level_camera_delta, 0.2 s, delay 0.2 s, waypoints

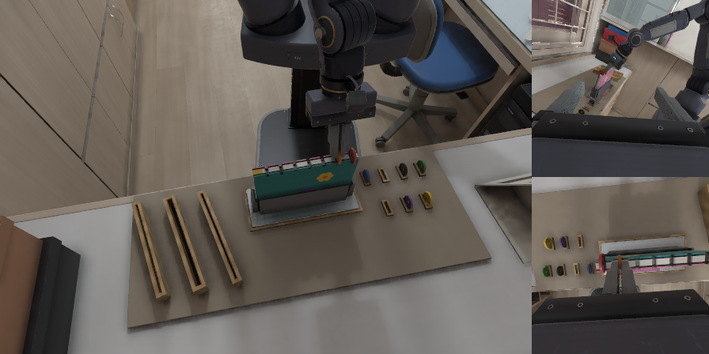R 117 499 361, 6 95 -32, -98 0 -18, 4. L 474 345 578, -89 7 -45, -44 -31 84, 110. Camera 684, -4 85 52, 100 4 0

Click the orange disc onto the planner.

R500502500500500500496 L500500500
